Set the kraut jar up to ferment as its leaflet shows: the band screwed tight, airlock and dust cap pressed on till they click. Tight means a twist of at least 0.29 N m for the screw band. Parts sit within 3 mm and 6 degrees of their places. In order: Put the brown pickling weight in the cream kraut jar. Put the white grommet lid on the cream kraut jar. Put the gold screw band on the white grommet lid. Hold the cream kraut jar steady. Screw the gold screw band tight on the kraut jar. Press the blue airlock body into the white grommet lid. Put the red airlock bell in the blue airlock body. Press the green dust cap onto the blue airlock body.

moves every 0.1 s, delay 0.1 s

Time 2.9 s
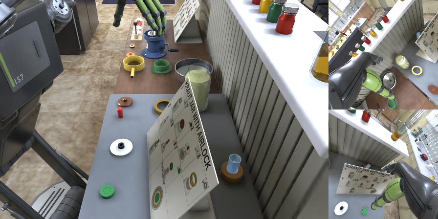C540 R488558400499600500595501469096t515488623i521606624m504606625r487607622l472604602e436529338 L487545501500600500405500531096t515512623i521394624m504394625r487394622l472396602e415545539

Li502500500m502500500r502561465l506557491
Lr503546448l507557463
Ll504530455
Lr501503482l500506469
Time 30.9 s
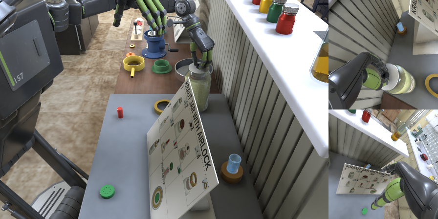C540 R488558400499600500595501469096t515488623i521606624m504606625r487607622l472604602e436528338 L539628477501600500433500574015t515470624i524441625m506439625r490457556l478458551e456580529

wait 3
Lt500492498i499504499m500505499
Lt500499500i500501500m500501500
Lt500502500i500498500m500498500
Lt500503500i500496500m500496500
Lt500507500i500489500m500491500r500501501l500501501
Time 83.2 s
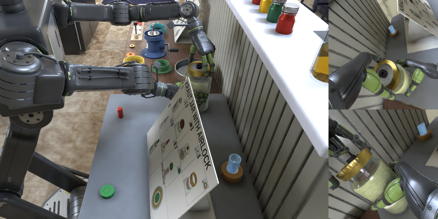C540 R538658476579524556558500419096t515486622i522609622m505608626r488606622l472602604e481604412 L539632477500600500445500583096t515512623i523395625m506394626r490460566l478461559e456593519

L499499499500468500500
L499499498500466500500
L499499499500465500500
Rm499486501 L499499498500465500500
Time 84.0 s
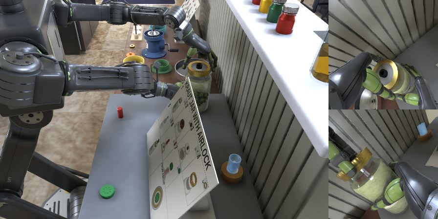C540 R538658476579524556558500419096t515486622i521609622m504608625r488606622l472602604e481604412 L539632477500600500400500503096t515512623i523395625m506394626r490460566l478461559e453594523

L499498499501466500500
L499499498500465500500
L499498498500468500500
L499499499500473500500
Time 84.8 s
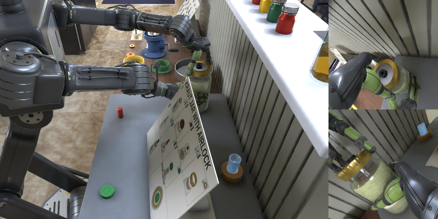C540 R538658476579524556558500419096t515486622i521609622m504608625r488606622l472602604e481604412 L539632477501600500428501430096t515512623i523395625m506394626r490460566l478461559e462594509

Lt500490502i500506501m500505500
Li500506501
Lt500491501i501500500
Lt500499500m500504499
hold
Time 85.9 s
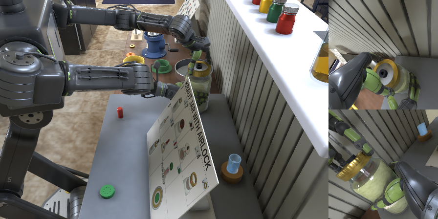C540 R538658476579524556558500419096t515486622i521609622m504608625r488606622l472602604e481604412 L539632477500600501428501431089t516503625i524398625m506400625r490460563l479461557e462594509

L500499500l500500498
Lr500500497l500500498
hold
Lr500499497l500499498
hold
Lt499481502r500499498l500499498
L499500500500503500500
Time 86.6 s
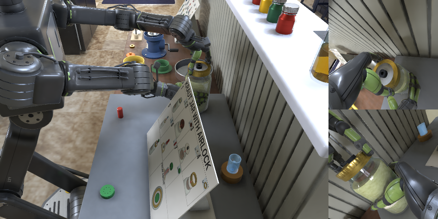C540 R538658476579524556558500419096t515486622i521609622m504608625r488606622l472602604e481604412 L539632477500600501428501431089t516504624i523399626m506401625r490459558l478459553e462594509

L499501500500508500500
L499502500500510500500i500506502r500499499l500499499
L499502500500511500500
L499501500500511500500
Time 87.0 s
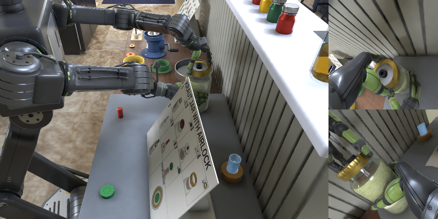C540 R538658476579524556558500419096t515486622i521609622m504608625r488606622l472602604e481604412 L539632477500600500421501439089t515504625i524398626m506401625r490458557l478458551e461594511

L499502500500511500500
L499502499500511501500
L499501499500511501500
L499501500500510500500
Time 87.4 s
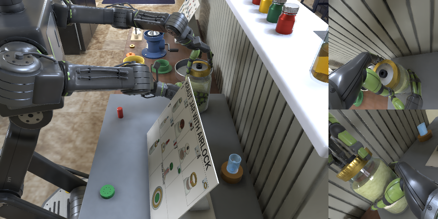C540 R538658476579524556558500419096t515486622i521609622m504608625r488606622l472602604e481604412 L539632477500600500412500452089t515504625i524398626m506401625r490458556l478458551e459595514

L499501500500511500500
L499502499500511501500
L499502499500511501500
L499501499500511500500
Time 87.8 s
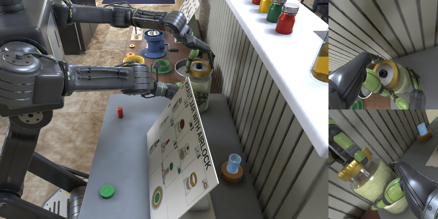C540 R538658476579524556558500419096t515486622i521609622m504608625r488606622l472602604e481604412 L539632477500600501406500467089t515504625i524398626m506401625r490458556l478458551e457595517

L499501499500511500500
L499501499500511501500
L499502499500510501500
L499502499500511500500
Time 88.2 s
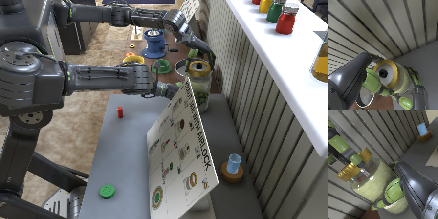C540 R538658476579524556558500419096t515486622i521609622m504608625r488606622l472602604e481604412 L539632477500600501402500482089t515504625i524398626m506401625r490458556l478458551e455595520

L499501499500511500500
L499501499500511501500
L499501499500511501500
L499502499500511500500
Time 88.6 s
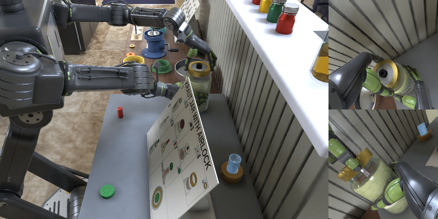C540 R538658476579524556558500419096t515486622i521609622m504608625r488606622l472602604e481604412 L539632477500600500400500498089t515504625i524398626m506401625r490458556l478458551e453595522

L499501499500511500500
L499501499500511501500t501481501m500508501r500499499
L499501499500511501500
L499501499500511500500
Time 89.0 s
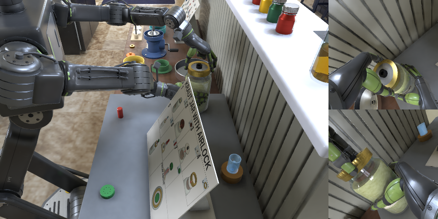C540 R538658476579524556558500419096t515486622i521609622m504608625r488606622l472602604e481604412 L539632477500600500401500514089t515504624i524398626m506401625r490457556l478458551e452595523

L499501499500511501500
L499502498500510501500
L499502498500510501500
L499501499500511501500
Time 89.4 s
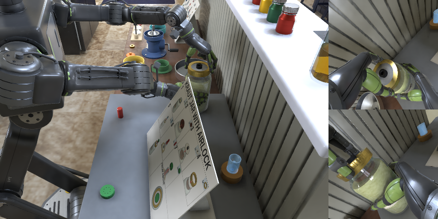C540 R538658476579524556558500419096t515486622i521609622m504608625r488606622l472602604e481604412 L539632477501600500404501528089t515504624i524398626m506401626r490457556l478458551e451595524

L499501498500511501500
L499501498500511501500
L499501498501511501500
L499502498501511501500
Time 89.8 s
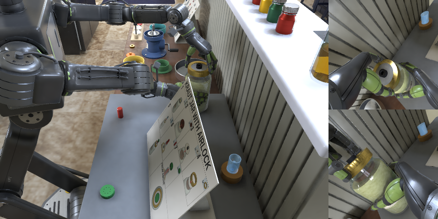C540 R538658476579524557558500419096t515486622i521609622m504608625r488606622l472602604e481604412 L539632477501600500410501543089t515504624i524398626m506401626r490457556l478458551e451595524

L499501498500511501500
L499501497500511501500
L499502497500511501500
L499501497500511501500
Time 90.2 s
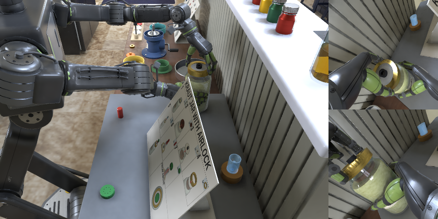C540 R538658476579524557558500419096t515486622i521609622m504608625r488606622l472602604e481604412 L539632477501600500418501557089t515504624i524398626m506401626r490457556l478458551e452595523

L499501497501512501500
L499501497501512501500
L499501497500511500500
L499501497500511500500
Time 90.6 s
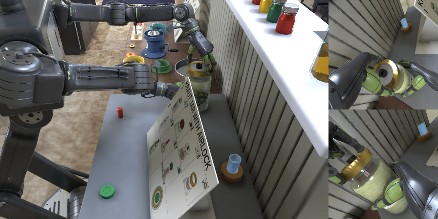C540 R538658477579524557558500419096t515486622i521609622m504608625r488606622l472602604e481604412 L539632477501600500428501569089t515504624i524398626m506401626r490457556l478458551e453595522

Ri499479505m501486501 L499501497501511501500
L499501497501511501500
L499501497501511501500
L499501497501511501500
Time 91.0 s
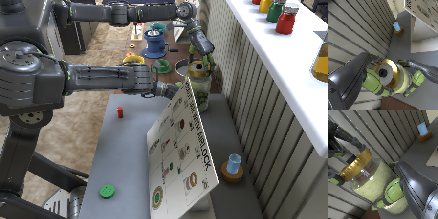C540 R538658476579524557558500419096t515486622i521608622m505608625r488606622l472602604e481604412 L539632478501600500439501579089t515504624i524398626m506401626r490457556l478458551e455594520

L499501497500511501500
L499501497500507500500
hold
L498501497501501501500
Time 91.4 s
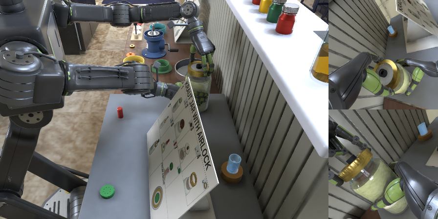C540 R538658476579524557558500419096t515486622i521608623m505608625r488606622l472602604e481604412 L539632478501600499449501586089t516504624i524398626m506401626r490457556l478458551e457594517

L498501497501501501500t499481502m501508500
hold
L499499499500500500500t499485501i499506501m501506500
Lt500494501i500502501m500502500
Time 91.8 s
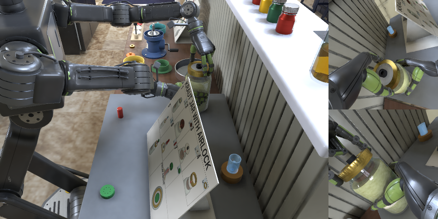C540 R538658476579524557558500419096t515486622i521608623m505607625r488606622l472602604e481604412 L539632478501600500449501586089t515504624i524398626m506401626r490457556l478458551e457594517

Lt501501500i500499500m500499500
Lt501503500i500498499m499497500
Lt500504500m500495500
Lt500507499i500498500m500494500r500501502l500500502
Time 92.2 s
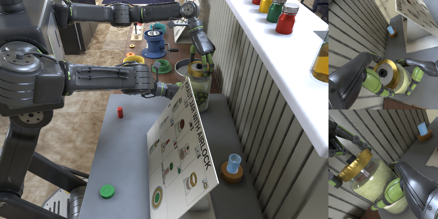C540 R538658476579524557558500419096t515486622i521608623m505607625r488606622l472602604e481604412 L539632478501600499449501586094t515507624i524397625m506399626r490457556l478458551e457594517

Lt500505499m501496500r500502506l501502504
Li500499500r500502504l501503506
L499498498500499500500r500503504l500501503
L499498497501494500500r500502503l500500502
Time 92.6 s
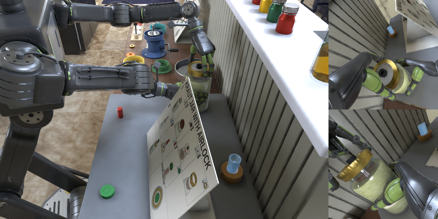C540 R538658476579524557558500419096t515486622i521608623m505607625r488606622l472602604e481604412 L539632478500600500449501586096t515513623i524395625m506394626r490459561l479460556e457594517

L498499497501488500500r500501503l500500502
L498499498500479500500t500499500
L499499499500472500500r500500502
L500498498500469500500l500500501
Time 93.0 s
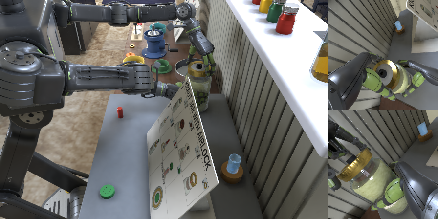C540 R538658476579524557558500419096t515486622i521608623m505607625r488606622l472602604e481604412 L539632477500600500430500572096t515513623i524394624m506394626r490461564l478460558e455595520

L499498498500469500500r500499502l501501501
L499499498500468500500
L499500498500468500500
L500499498500468500500
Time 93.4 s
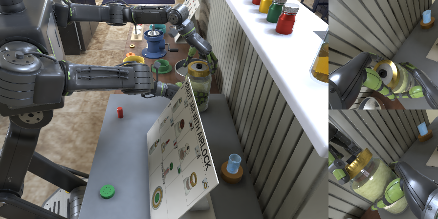C540 R538658476579524557558500419096t515486622i521608623m505607625r488606622l472602604e481604412 L539632477500600500406500533096t515512623i524394624m506394626r490460566l479461559e452595523

L499498498500469500500
L499498498500468500500e509499490
L499498499500468500500
L500498498500468500500
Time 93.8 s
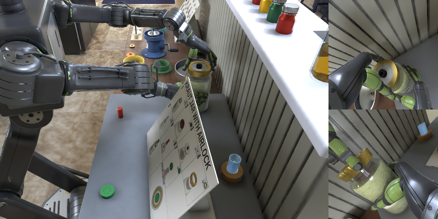C540 R538658476579524557558500419096t515486622i521608623m505607625r488606622l472602604e481604412 L539632477500600500401500486096t515512623i524394624m506394626r490460566l479461559e454596521

L499499498500469500500
L499499498501473500500
L499499499501479500500
L500499499500488500500
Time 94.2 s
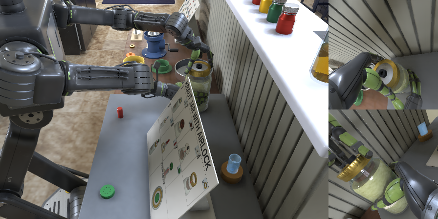C540 R538658476579524557558500419096t515486622i521608623m505607625r488606622l472602604e481604412 L539632477500600500415500447096t515512623i524394624m506394626r490460566l479461559e459596514

hold
hold
Lt500492502i500504501m500505500
hold
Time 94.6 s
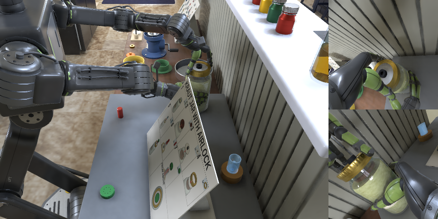C540 R538658476579524557558500419096t515486622i521608623m505607625r488606622l472602604e481604412 L539632477500600500419500441096t515512623i524395624m506394626r490460566l479461559e460596511

Li500505501
Lt500500501i500501501m500504500
Lt500498501i500503501m500501500
Lt500489503i499507502m500504500r500500498l500500499
Lt500480504i499512503m500508501r500500497l500500497
Lt500477503i499513502m500510500r500500497
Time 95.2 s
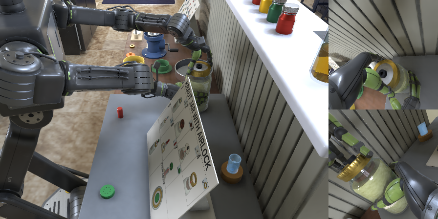C540 R538658476579524557558500419096t515486622i521608623m505607625r488606622l472602604e481604412 L539632477500600500419500441092t515506625i524398625m506399626r490460565l479461559e460596511

Lm500510500r500500497l501500497
Li499513502m500510500r500500497
L499499499501502500500t501481502m500510500r500500497l501499498
Ri500480505m499487502 L499500499500505500500r500500497l500500498
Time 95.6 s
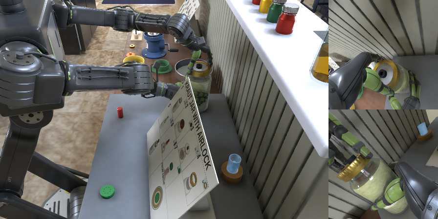C540 R538658476579524557558500419096t515486622i521608623m505607625r488606622l472602604e481604412 L539632477500600500419500441089t515504625i524400625m506400625r491460561l480461555e460596511

L499500498500506500500
L499501498500506500500r500499497l500500498
L499501498500507500500
L499501498500507500500
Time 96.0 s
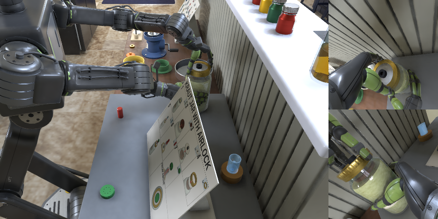C540 R538658476579524557558500419096t515486622i521608623m504608626r488606622l472602604e481604412 L539632477500600500414500449089t516504625i524400625m506400625r491460558l479461553e459597513

L499501498500507500500t499481502r499499499l500499499
L499501499500507500500
L499501499500507500500
L499501498500507500500r500498499l500499499
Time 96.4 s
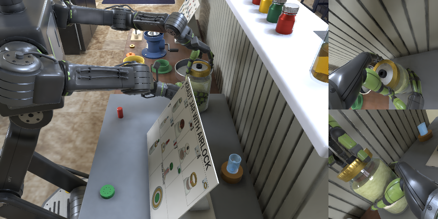C540 R538658476579524557558500419096t515486622i521608623m504608626r488606622l472602604e481604412 L539632477500600500410501457089t515504625i524400625m506400625r490459557l479460551e458597515

L499502498500507500500
L499501499500507501500
L499501499500507501500
L499502499500507500500
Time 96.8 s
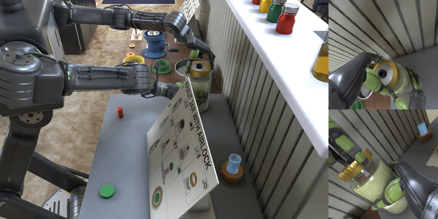C540 R538658476579524557558500419096t515486622i521608623m504608626r488606622l472602604e481604412 L539632477500600500406500467089t514504625i524400626m506400625r490457556l478459551e457597516

L499501499500506500500
L499501499500506500500
L499501498500507500500
L499502498500507500500
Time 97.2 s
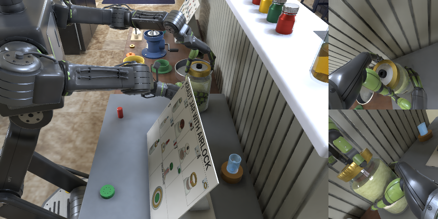C540 R538658476579524557558500419096t515486622i521608623m504608626r488606622l472602604e481604412 L539632477501600500403501476089t514504625i524400626m506400625r490457556l478459551e455597518

L499501499500507501500t502481503i499511502m500510501
L499501499500507501500
L499501498500507500500
L499502498500507500500
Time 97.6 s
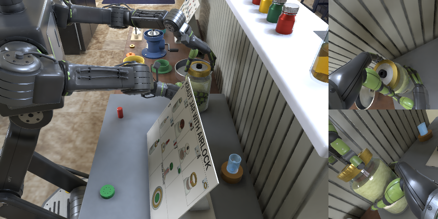C540 R538658476579524557558500419096t515486622i521608623m504608626r488606622l472602604e481604412 L539632477500600500401500486090t515505625i524400626m506401626r490457556l478459551e454597519

L499502498500507500500
L499501498500507500500
L499501498500507500500t500480502i499510502
L499501498500507500500
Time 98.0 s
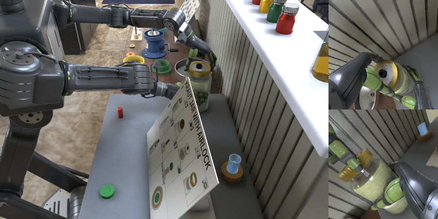C540 R538658476579524557558500419096t515486622i521608623m504608626r488606622l472602604e481604412 L539632477500600500400500495090t515505625i524400626m506401626r490457556l478459551e453597521

L499501498500507500500
L499501498500506500500
L499501498500506500500
L499501498500507501500
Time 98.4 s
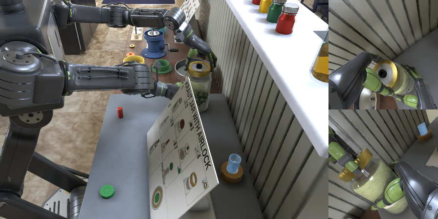C540 R538658476579524557558500419096t515486622i521608623m504608626r488606622l472602604e481604412 L539633477501600500400501505088t515504625i523400626m505401626r490457556l478459551e453597522

L499501498500507501500
L499501498500507500500
L499501498500507500500
L499501498500507501500
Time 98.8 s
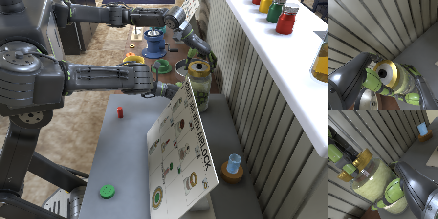C540 R538658476579524557558500419096t515486622i521608623m504608626r488606622l472602604e481604412 L539633477501600500401501515088t515504625i523400626m505401626r490457556l478459551e452597522

L499501498500507501500t499482502i500511502
L499501498500507501500
L499501498500506500500
L499501498500504500500t496482502m502510500
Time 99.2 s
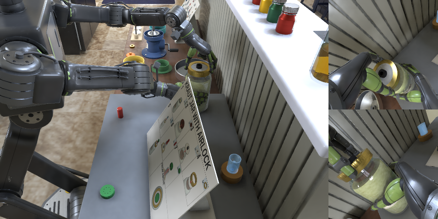C540 R538658476579524557558500419096t515486622i521608623m504608626r488606622l472602604e481604412 L539633477500600500403500524088t517504625i523400626m505401626r490457556l478459551e452596523

L499499499500500500500
Lt494482502
hold
hold
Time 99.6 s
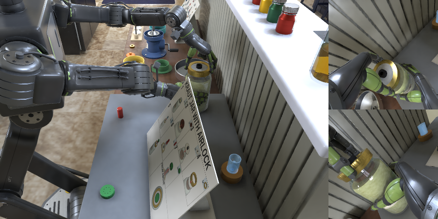C540 R538658476579524557558500419096t515486622i521608623m504608626r488606622l472602604e481604412 L539633477501600500403501524088t516505625i523401626m505401626r490457556l478459551e451596523

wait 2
L499499499500502500500t494482502i500510502m502509501
Rm501486501 L499499499500503500500
L499499499500504500500
L500499499500504500500
L499499499500500500500t492482502m502510500
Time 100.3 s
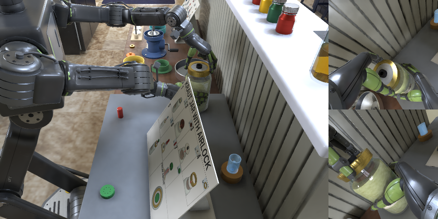C540 R538658476579524557558500419096t515486622i521608623m505607626r488606622l472602604e481604412 L539632477500600500404500526089t516505625i523401626m506401626r490457556l478459551e451596523

hold
L499499499
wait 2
Rt497519503m500487501 Lt494483502i500509502m501509500
Rt499509502i500491503m500494501r500497501 Lt497492501i500504501m501504500
Rt500499500i500501500m500501500r500501500 Lt500501500i500499500m500499500
Rt500498500i500502499m500502499r500502499l500502498 Lt500502499i500498499m500498500
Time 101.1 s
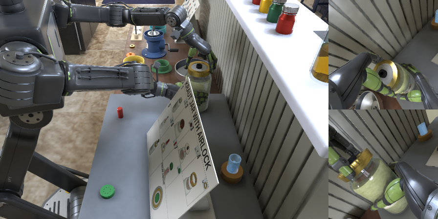C540 R538658476579524557558500419096t515486622i522609622m505608626r488606622l472602604e481604412 L539632477500600500403500525090t515505625i524400626m506401626r490457556l478459551e451596523

Rt500498499i500503497m500504497r500504497l500505497 Lt499503499i500497499m500496500
Rt500494497i500513491m500507494r500507495l500511492
Rt500485490i500520484m500519485r500521485l498518485
Rt504477479i499515488m499516488r500517488 Lt500502500i500498500m500498500r500501502l500501503
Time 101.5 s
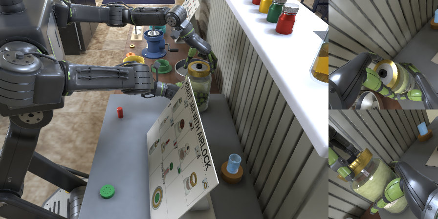C540 R538658477579524557559500419096t515479620i522615618m505612622r488611619l472608600e481604412 L539632477500600500403500526096t515508624i524397625m506397626r490457556l478459551e451596523

Rt499487488m499511491 Lt500502500r500502506
Rt497497495i500501499m500505496r499505495l499505494 Lt500502499m500498499r500501505l501502506
Rt497501500 Li500499500l500501503
Rm500501499 Lt500502500r500500502
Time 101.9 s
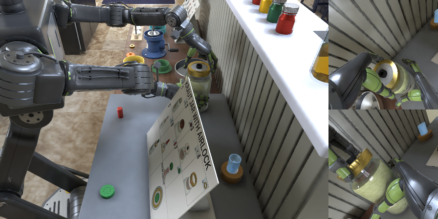C540 R538658476579524557558500419096t515462606i521630607m504629609r488628607l470623586e481604412 L539633477500600500403500526096t515510623i524395625m506395626r490459561l478460554e451596523

Lr500500502l500500502
Ll501501503
Lr500500502
Lr500500502l500500502
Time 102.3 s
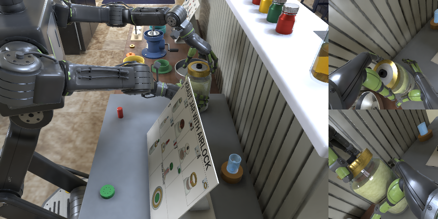C540 R538658476579524557558500419096t515464606i521630607m504630608r487630604l469625583e481604412 L539632477500600500403500526096t515512623i524395625m506394625r490459563l478461558e451596523

hold
Lr500501501
Lr500501501
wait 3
L499498498
hold
hold
R498498498 L499498498
R491496492 L499494498
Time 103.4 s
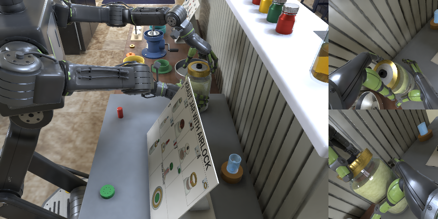C540 R538658476579524557558500419096t515464606i521630607m504630608r487630604l469625583e481604412 L539632477500600500403500526096t515512623i524395625m506394625r490460566l478461560e451596523

R483493485 L498488498
R475488481500501500500 L498482499
R469484479 L499480499501499500500
R466480482499501502500 L499480499
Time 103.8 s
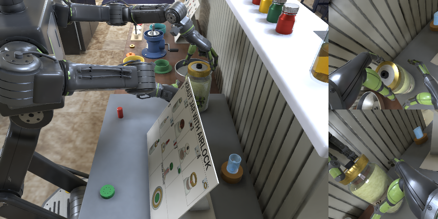C540 R532656472579525556558500419096t515464606i521630607m504630608r487630604l469625583e485600408 L539628477501600500403501526096t515512623i524395625m506394625r490460566l478461560e452595523

R465477484498500504500e511491488 L499482498
R467473487496500505500e510495485 L498486499500501500500
R468470489496500506500 L497488500500502500500
R468466493496500507500e505467508 L494490503500504500500
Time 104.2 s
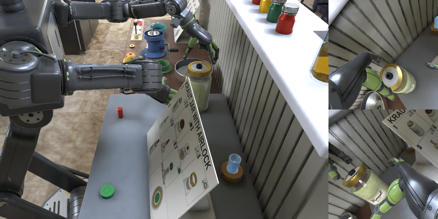C540 R517647465578531555558500418096t515464606i521630607m504630608r487630604l469625583e490596403 L539621477500600500403500525096t515512623i524395625m506394625r490460566l478461560e453591523

R467464495495500508500e499444523 L492491507500505500500
R468464495493500508500e494439523 L490491511500505500500
R471464494493501508500e494447514 L488490512500505500500
R480465491493501509500e498457501 L487492513500505500500
